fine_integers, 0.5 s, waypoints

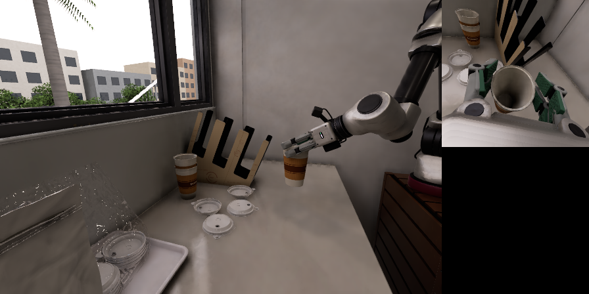R 778 178 202, 76 -42 -49, -49 -87 0, 76. Camera 764 889 375, 36 -90 -24, -93 -36 -4
77817,17832,20151,24368,-6375,14191,7555

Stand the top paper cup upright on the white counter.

74268,16480,13351,24175,-6675,13956,7492
